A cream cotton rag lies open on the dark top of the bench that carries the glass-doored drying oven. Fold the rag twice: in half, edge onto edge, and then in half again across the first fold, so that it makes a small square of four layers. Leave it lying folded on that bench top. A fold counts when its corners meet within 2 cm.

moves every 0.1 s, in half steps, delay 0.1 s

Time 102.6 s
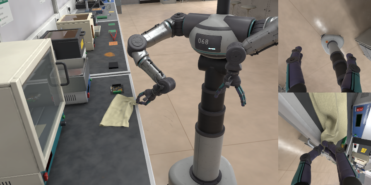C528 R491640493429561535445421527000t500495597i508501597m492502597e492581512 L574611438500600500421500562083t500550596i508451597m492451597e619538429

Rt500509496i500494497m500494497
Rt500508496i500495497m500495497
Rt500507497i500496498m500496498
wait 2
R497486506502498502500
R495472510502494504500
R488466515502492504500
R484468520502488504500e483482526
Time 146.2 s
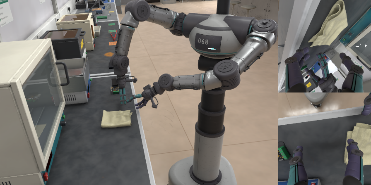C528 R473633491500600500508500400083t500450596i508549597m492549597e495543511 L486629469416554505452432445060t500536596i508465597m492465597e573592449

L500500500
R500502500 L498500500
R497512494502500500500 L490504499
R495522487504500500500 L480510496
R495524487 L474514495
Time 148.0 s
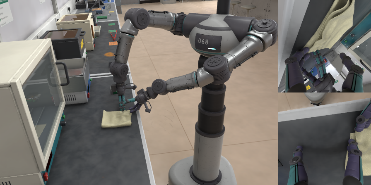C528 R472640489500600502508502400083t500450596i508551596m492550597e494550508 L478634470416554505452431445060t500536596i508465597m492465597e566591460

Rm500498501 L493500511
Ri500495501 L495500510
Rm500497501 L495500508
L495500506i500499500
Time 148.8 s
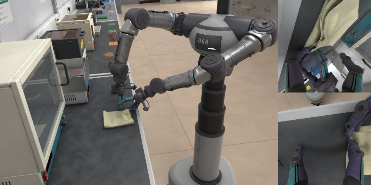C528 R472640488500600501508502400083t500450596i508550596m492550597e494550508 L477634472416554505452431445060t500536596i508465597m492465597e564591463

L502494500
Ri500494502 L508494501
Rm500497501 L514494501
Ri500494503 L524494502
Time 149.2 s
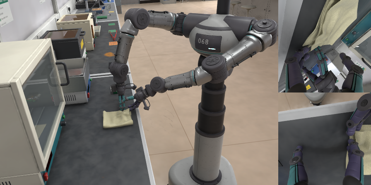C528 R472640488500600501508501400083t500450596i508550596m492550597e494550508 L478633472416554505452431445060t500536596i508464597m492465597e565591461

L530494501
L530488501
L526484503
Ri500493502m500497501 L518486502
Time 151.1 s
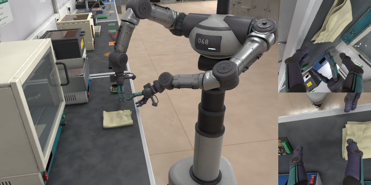C528 R472628490500600502508502400083t500450596i508549597m492549597e497540511 L486629473416554505452431445060t500536596i508464597m492465597e572593451

hold
hold
R498516496 L489502493
R499532494 L477506486
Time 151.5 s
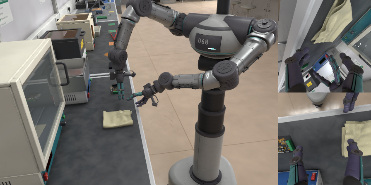C528 R472626490500600503508503400083t500450596i508549597m492549597e497538512 L486629473416554505452431445060t500536596i508464597m492465597e572593451

R497546492 L472508481
R497552490 L472510479
R499542494 L479510486
R498528498 L487510493
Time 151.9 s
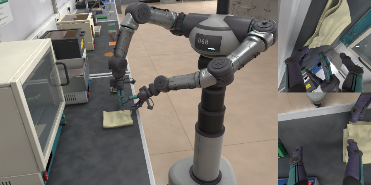C528 R471636488500600503508503400083t500450596i508549597m492549597e495548508 L480631469416554505452431445060t500536596i508464597m492465597e567590456

R500522500 L494510497
R500518500 L496510500
L498506502
R502504500 L497502506
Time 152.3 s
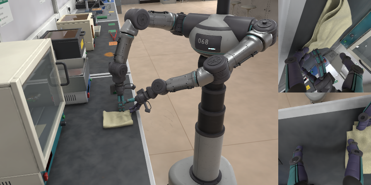C528 R471640488500600502508502400083t500450596i508551596m492550596e494551508 L478633468416554505452431445060t500536596i508464597m492465597e566590459

Ri500498501m500498501 L495500510
L495500510
Ri500497501 L495500508
Rm500497501 L495500508
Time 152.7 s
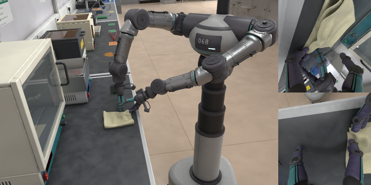C528 R471640488500600502508502400083t500450596i508551596m492551596e494551508 L477634470416554505452431445060t500536596i508465597m492465597e565590461

Ri500497501 L495500508
Rm500497502 L495500510
Ri500496502 L495500510e497506514
L495500508e501510514
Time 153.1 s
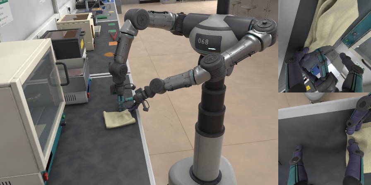C528 R471640488499600502508502400083t500450596i508551596m492550596e494551508 L477634472416554505452431445060t500536596i508465597m492465597e564590463

Rm500496502
hold
Ri500495501m500496501
hold
Rm500496501
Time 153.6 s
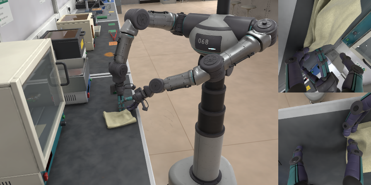C528 R471640488499600501508501400083t500450596i508550597m492550597e494551508 L476634472416554505452431445060t500536596i508465597m492465597e564591465

Ri500496502 L504494500
Rm500495501 L512486501
R500496504 L528482501
R499486506i500495502 L542482502
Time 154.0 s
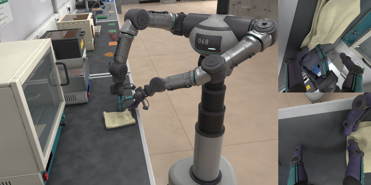C528 R471640488499600501508501400083t500450596i508550596m492550596e494551508 L477632473416554505452431445060t500536596i508465597m492465597e565592462

R502476504m500497501 L542484502
R502468504i500501500m500502500 L534486501
R500456504i500503499m500503500 L520492500
R500448504m500503499
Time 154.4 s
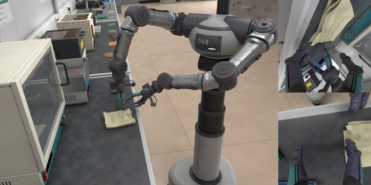C528 R471635489500600502508502400083t500450596i508546598m492546597e495547509 L485629473416554505453431445060t500536596i508464597m492465597e573595452

R500454504
R500468502
R502484502
hold
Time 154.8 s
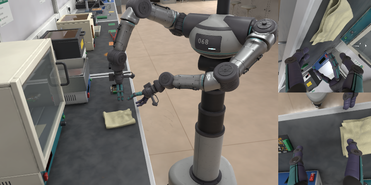C528 R471626489500600502508502400083t500450596i508549597m492549597e496539512 L486629473416554505452431445060t500536596i508464597m492465597e573595451

R500498500
hold
R500498500 L502496500t500502500i500498500m500498500
R502486502 L516488498t500505500i500495500m500495500
R504470504 L533478493t500509500i500492500m500491500
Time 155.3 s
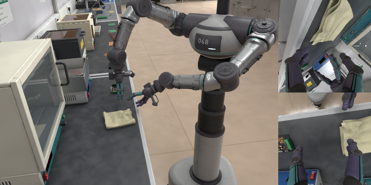C528 R471625489500600503508503400083t500450596i508549597m492549596e497539512 L486628473416554505452431445061t500536596i508464597m492464597e573595451

R507456507 L549466489t500510500i500490500m500489500
R507448509e521462512 L562458486t500509500i500491500m500491500
R507444509 L568454485
R507446507 L566456485
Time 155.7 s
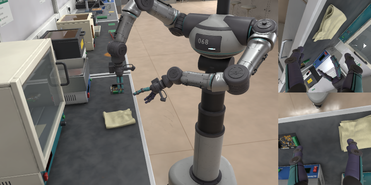C528 R472617491499600502508502400083t500450596i508549597m492549596e500532514 L496622471416554505452431445083t500548596i508453597m492452597e581595442

R505456507 L551464489
R504470504 L535476494
R502484502 L516488498
hold
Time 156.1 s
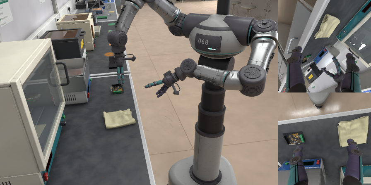C528 R473607492500600503508503400083t500450596i508549597m492549596e503526518 L508614468416554505453431445083t500550596i508451597m492451597e589592435

hold
L500500500
hold
hold
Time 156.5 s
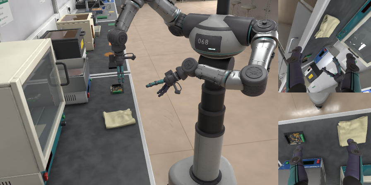C528 R473607492500600503508503400083t500450596i508549597m492549596e504526518 L508614468416554505452431445083t500550596i508451597m492451597e590592435

hold
hold
hold
hold
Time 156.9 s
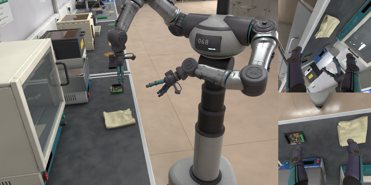C528 R473607492500600503508503400083t500450596i508549597m492549596e504526518 L508614468416554505452431445083t500550596i508451597m492451597e590592435

done
